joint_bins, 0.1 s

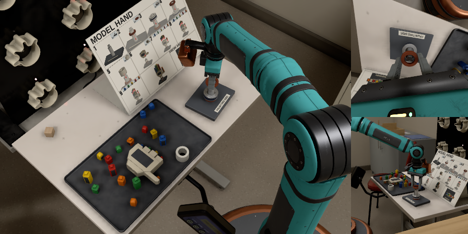R joints 48 -1 115 0 66 -63, 430 -414 109, 0 0 -100, -26 97 0, 43. Camera 155 405 1089, 26 -52 -81, -90 -44 -1

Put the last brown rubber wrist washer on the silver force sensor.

128 129 129 128 127 133 81
